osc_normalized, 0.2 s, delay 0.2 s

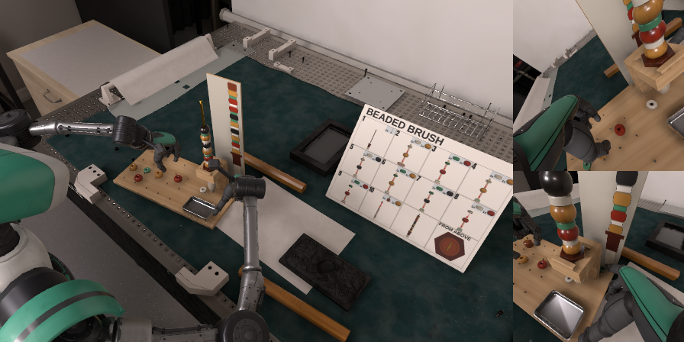R 582 -53 856, -31 42 -85, 92 37 -15, 84, tips 15 -12 123, 24 130 110, 6 43 74, -10 40 66, -21 39 59. L 555 154 887, 0 0 -100, -99 -13 0, 23, tips 15 -21 124, 15 -73 125, 6 -44 75, -10 -41 66, -22 -39 60. Base. Camera 116 -598 1706, 52 47 -72, 66 -75 -1

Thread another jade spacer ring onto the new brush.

[0.007, 0.007, -0.030, 0.001, 0.012, 0.009, -0.76, 0.000, 0.000, 0.000, 0.000, 0.000, 0.000, 0.000, 0.000, 0.000, 0.000, 0.000, 0.000, 0.000, 0.000, 0.000, 0.000, 0.000, 0.000, 0.000, 0.000, 0.000, 0.52, 0.000, 0.000, 0.000, 0.000, 0.000, 0.000, 0.000, 0.000, 0.000, 0.000, 0.000, 0.000, 0.000, 0.000, 0.000, 0.000, 0.000, 0.000]
